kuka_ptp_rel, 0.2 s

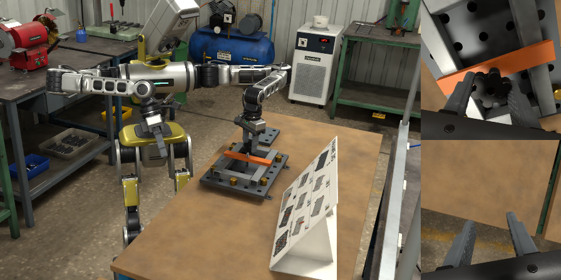R joints 110 31 -98 99 -93 69 -14, 522 -60 234, 43 20 -88, 90 -14 41, 42. L joints 104 80 -103 128 -88 89 155, 332 313 124, 1 0 -100, -95 -30 -1, 44. Torso joints 429. Base. Camera 1787 -296 915, -86 26 -44, 27 96 4

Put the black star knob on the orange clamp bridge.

L: PTP_REL {A1 -0.25, A2 -0.13, A3 -0.18, A4 0.20, A5 -0.29, A6 -0.33, A7 0.33}
L: GRIP(27.5)
